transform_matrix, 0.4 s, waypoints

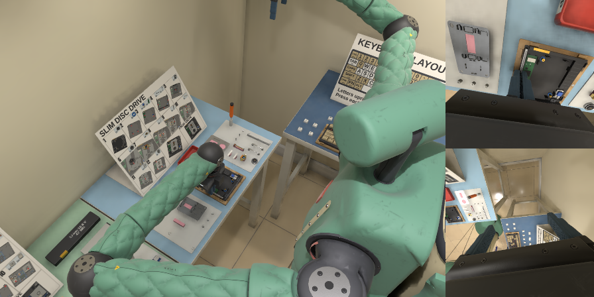R 543 -718 1226, 0 0 -100, 0 -100 0, 110. L 526 -107 827, 0 0 -100, -12 -99 0, 3. Camera 174 535 1978, 27 -57 -78, -90 -44 0
right matrix: 1.000 -0.001 -0.001 0.543 -0.001 -1.000 0.001 -0.718 -0.001 -0.001 -1.000 1.226; gripper: 0.110
left matrix: 0.992 -0.125 0.005 0.526 -0.125 -0.992 0.000 -0.107 0.005 0.000 -1.000 0.827; gripper: 0.003

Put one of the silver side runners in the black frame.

right matrix: 1.000 0.000 -0.001 0.543 0.000 -1.000 0.001 -0.718 -0.001 -0.001 -1.000 1.226
left matrix: 0.992 -0.125 0.005 0.527 -0.125 -0.992 0.000 -0.107 0.005 0.000 -1.000 0.823
